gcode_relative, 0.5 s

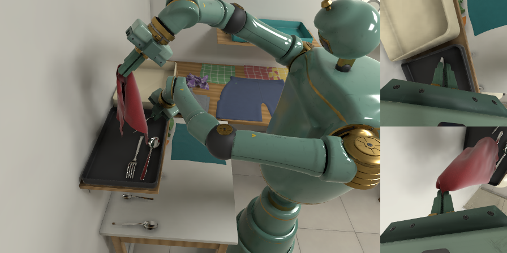R 603 60 670, 67 25 -70, -67 -19 -72, 3. L 563 -135 353, 41 -29 -87, -71 50 -50, 6. Base. Camera 428 645 1028, 0 -74 -68, -100 -4 5

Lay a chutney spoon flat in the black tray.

T1 G91 G1 X-1.1 Y-0.5 Z1.0 A0.0 B0.0 C0.0 S3.3
T2 G91 G1 X0.5 Y0.2 Z-4.3 A0.0 B0.0 C0.0 S6.0
